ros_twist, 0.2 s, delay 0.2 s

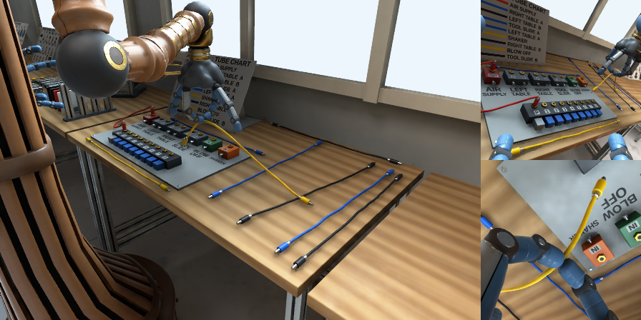R 366 -243 167, 0 0 -100, 99 14 0, 0, tips 0 -9 164, 128 0 170, 0 10 165, -131 0 168. L 122 296 244, 84 -55 2, -19 -26 95, 195, tips 0 110 179, 110 0 179, 0 -109 179, -109 0 179. Camera -220 -1006 505, 63 64 -44, 72 -70 0

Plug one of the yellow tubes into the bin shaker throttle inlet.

right_twist: {linear: {x: 0.011, y: -0.013, z: -0.011}, angular: {x: -0.25, y: -0.04, z: 0.00}}
right_gripper: {position: 0.000}
right_thumb: {thumb_x: 0.000, thumb_y: 0.000, thumb_z: 0.000}
right_index: {index_x: 0.007, index_y: 0.000, index_z: -0.001}
right_middle: {middle_x: 0.000, middle_y: 0.000, middle_z: 0.000}
right_ring: {ring_x: -0.016, ring_y: 0.000, ring_z: -0.007}
left_twist: {linear: {x: 0.000, y: 0.000, z: 0.000}, angular: {x: 0.00, y: 0.00, z: 0.00}}
left_gripper: {position: 0.195}
left_thumb: {thumb_x: 0.000, thumb_y: 0.000, thumb_z: 0.000}
left_index: {index_x: 0.000, index_y: 0.000, index_z: 0.000}
left_middle: {middle_x: 0.000, middle_y: 0.000, middle_z: 0.000}
left_ring: {ring_x: 0.000, ring_y: 0.000, ring_z: 0.000}
